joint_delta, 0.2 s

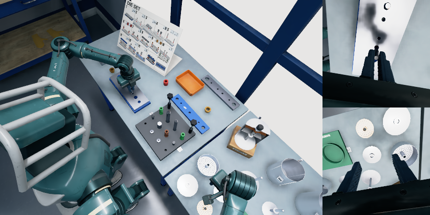R joints 114 75 -94 103 -79 107 -150, 401 -398 1056, 0 0 -100, 0 100 0, 62. L joints 101 59 -102 114 94 -86 -37, 414 256 931, 0 0 -100, 100 -1 0, 9. Torso joints 357. Base. Camera 191 -316 1808, 29 38 -88, 80 -60 1

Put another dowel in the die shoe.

L494500498500494505501491 B500500500
